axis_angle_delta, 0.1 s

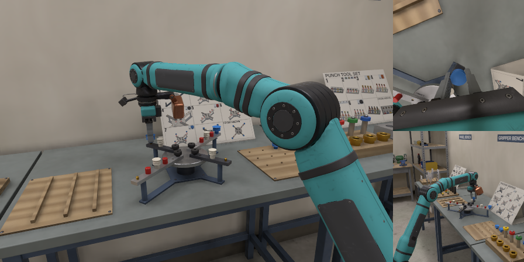R 888 308 102, 3 -1 -100, 98 -18 3, 31. Camera -25 487 412, 89 -35 -30, -37 -93 -2

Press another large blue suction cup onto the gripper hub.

position: 0.1 -0.1 -1.2; rotation: -0.45 0.89 -0.01 0.6; gripper: 0.1
